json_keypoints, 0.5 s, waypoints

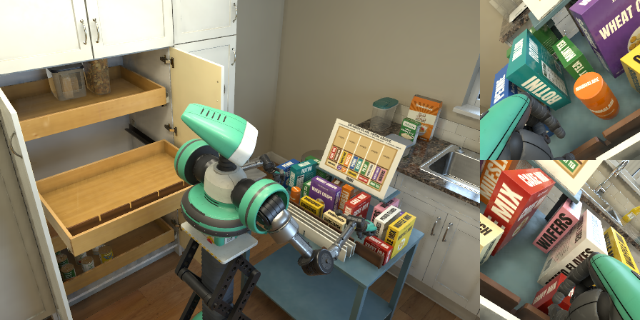R 600 -321 912, 17 0 -98, 98 0 17, 0, tips 16 39 122, 17 55 123, 6 44 73, -10 40 65, -22 39 59. L 603 230 913, 1 0 -100, -100 0 -1, 11, tips 15 -28 124, 15 -65 125, 6 -43 75, -10 -40 66, -21 -39 60. Base. Camera -830 -957 2153, 59 63 -50, 74 -67 4
{"right": {"points": [579.1, -320.2, 1030.4, 590.0, -320.7, 910.5, 609.7, -320.7, 913.9], "thumb": [16.0, 39.4, 122.1], "index": [16.8, 54.9, 123.1], "middle": [6.4, 43.6, 73.1], "ring": [-9.8, 39.8, 64.9], "little": [-21.7, 39.2, 58.7]}, "left": {"points": [601.9, 230.4, 1033.4, 587.6, 230.3, 913.3, 618.8, 230.4, 913.6], "thumb": [15.1, -28.1, 124.3], "index": [15.0, -65.0, 125.4], "middle": [6.4, -43.5, 74.5], "ring": [-10.0, -40.4, 66.3], "little": [-21.4, -38.9, 59.9]}, "base": [0.0, 0.0, 0.000]}

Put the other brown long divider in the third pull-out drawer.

{"right": {"points": [578.9, -319.6, 982.9, 587.5, -320.7, 862.5, 613.3, -320.8, 867.2], "thumb": [15.4, 30.9, 124.6], "index": [14.9, 63.1, 125.3], "middle": [6.4, 43.6, 74.2], "ring": [-9.8, 40.1, 66.2], "little": [-21.5, 39.2, 59.3]}, "left": {"points": [602.5, 229.3, 986.8, 587.2, 229.9, 866.7, 618.6, 229.7, 866.9], "thumb": [15.3, -28.1, 124.3], "index": [14.8, -65.8, 125.5], "middle": [6.4, -43.4, 74.5], "little": [-21.1, -39.0, 60.0]}, "base": [0.0, 0.0, -0.001]}
